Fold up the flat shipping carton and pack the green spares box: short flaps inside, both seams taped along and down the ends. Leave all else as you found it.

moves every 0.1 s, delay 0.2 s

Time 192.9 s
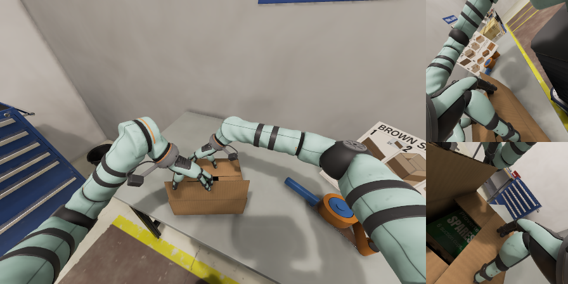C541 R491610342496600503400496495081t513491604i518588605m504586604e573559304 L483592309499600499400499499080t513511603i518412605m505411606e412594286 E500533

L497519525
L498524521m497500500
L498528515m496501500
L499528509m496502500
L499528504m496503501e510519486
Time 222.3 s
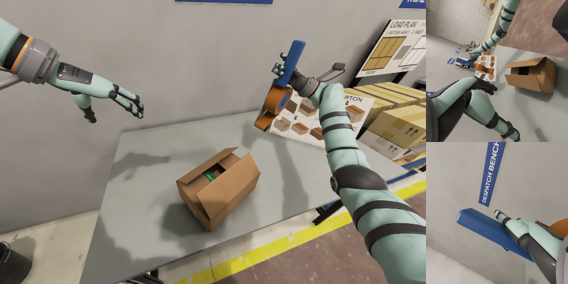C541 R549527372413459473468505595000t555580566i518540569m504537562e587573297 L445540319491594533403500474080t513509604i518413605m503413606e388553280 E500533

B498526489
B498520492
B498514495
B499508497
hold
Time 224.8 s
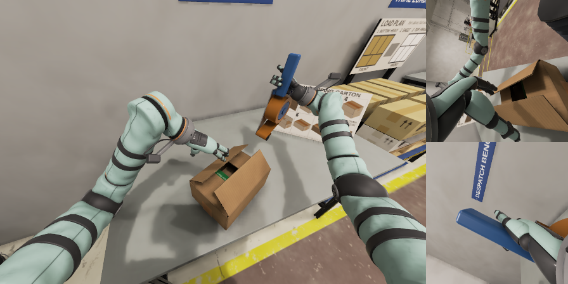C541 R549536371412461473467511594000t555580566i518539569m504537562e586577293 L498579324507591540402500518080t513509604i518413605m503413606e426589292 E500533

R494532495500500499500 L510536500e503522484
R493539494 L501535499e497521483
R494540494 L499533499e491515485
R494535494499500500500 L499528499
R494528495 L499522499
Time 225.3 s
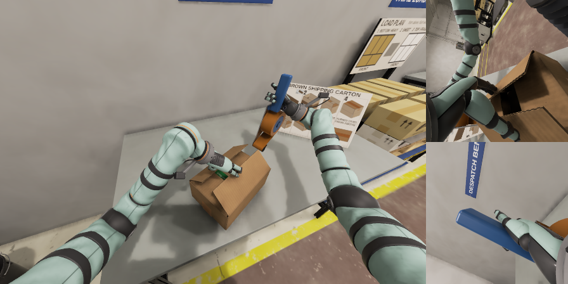C541 R548553369412461473466512593000t555580566i518539569m504537562e585586290 L508599325510591540404499526080t512509604i517412605m503412606e435602284 E500533

R495523495 L499519499
R496518495500500500500 L499517499t502499501i502501501
R496510496 L499511500t503499500i503500500
R498501498500499499500
R499497499 L498503500t504500500
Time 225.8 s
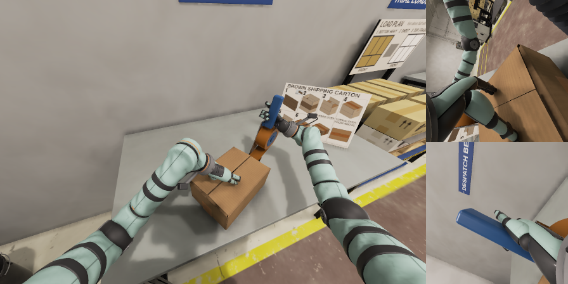C541 R545568368413459474466513593000t555580566i518539569m504537562e582594286 L508609326511591541403500526080t511508604i515414605m503412606e434608279 E500533

Li504498500
hold
Lt504500501i505498500
Li505498500
R499497499 Lt505501500i506499500
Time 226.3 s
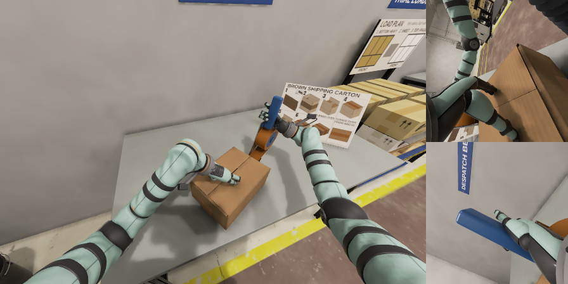C541 R545568368413459474466513593000t555580566i518539569m504537562e582594286 L508609326511591541403500526080t511508604i516413605m503412606e434608279 E500533

L499503500500501501500
Li506499500
Lt504501500i506499500
hold
R495495495500500500500 Li506499500
R489493489500500501500 Li507499500
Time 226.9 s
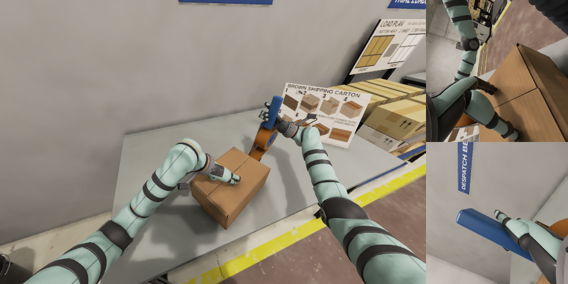C541 R545568368413459474466513593000t555580566i518539569m504537562e582594286 L508609326511590541404500526080t513508604i517413605m503412606e434608279 E500533

R486494486500499501500 Lt503502500
R486496486
R488498488499500500500
R489498488499500501500m501500494
R491497490i500499493 Li506500500
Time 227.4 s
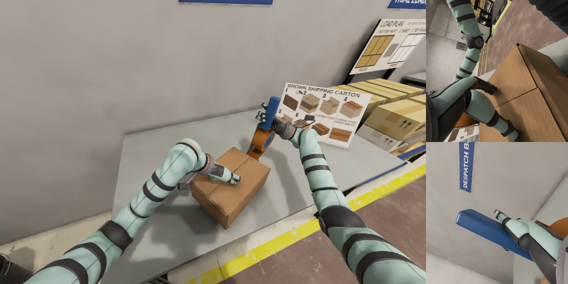C541 R540567363413458473465513593000t555580566i518539569m504537562e581599282 L508609326511590541404500526080t513508604i517412605m503412606e434608279 E500533

R494498494
Ri501499492m501501493
Lt502501500
hold
R496496498
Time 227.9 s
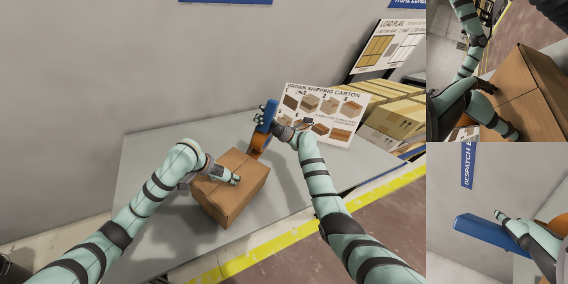C541 R538567359413459472465512593000t555580567i518537569m504536561e581602280 L508609326511591541404500526080t514509604i518413605m503412606e433608278 E500533

R493494495
R492490494
R494483496 Lt501501500
R495478497
R496475498
R497476499496500503500
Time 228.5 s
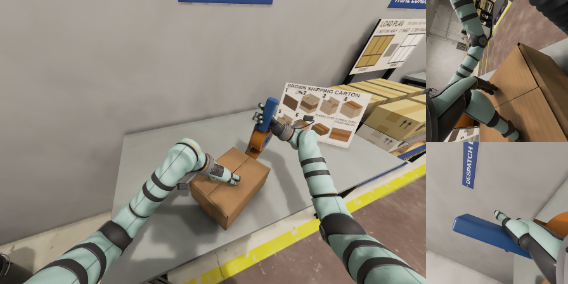C541 R536564358413460472465512593000t555580567i518536570m504535561e582602280 L508609326512591541404500526080t514509604i519413605m503412606e433608278 E500533

R497479498497500502500 Lt500499500i504500500
R496482497498500502500i500499492 Lt499496501i501502501m500502500
R495484496499500501500 Lt499492502i499504501m500503500
R494487495499500500500 Lt500494502i499503501m500502500
R493490494500501500500m500501493 Lt500496501
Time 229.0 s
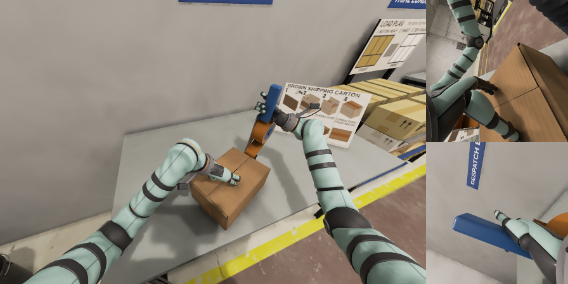C541 R536553358412462471465511593000t555580567i518536569m504535561e584598282 L508609326511591541404500526080t513509604i518413605m503413606e433608278 E500533

R491495492502501498500i501499493 Lt501497501i501502501m500499500
R488502489504500496500 Lt501498501
R485506484505500495500 Lt501498501
R481506480506500494500i500499493 Lt501499501i501501501
R484505483505500495500
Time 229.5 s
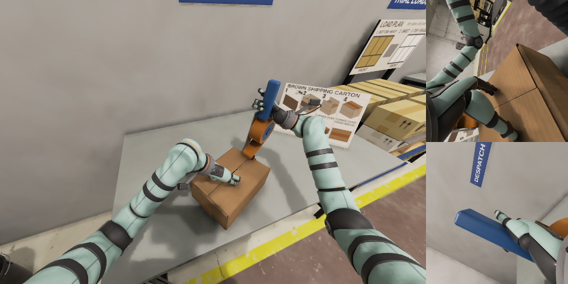C541 R531551354411466470466509593000t554581566i518536568m504535561e585599282 L508609326511591541404500527080t512508604i516413605m503414606e434608279 E500533

R492504492 Lm500499500
R498503499500499499500
R500503501
hold
R496504497500500500500 Lt501499500i502500500
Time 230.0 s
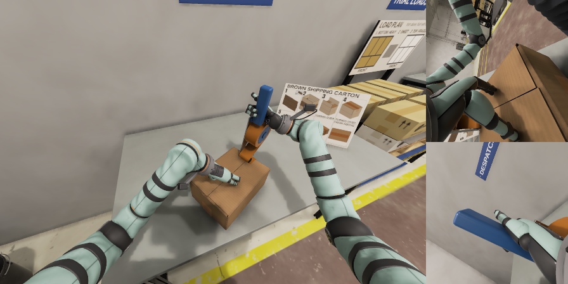C541 R525553348408475468466505594000t555580566i518536568m504535561e585602279 L508610326511591541404500527080t512508604i516413605m503413606e434608279 E500533

R487505490501500498500
R482506486502500496500
R481507485503500495500
R481507485502500496500 L499500501t501500501
R481507484502500497500 L499495502i502499500m500499500
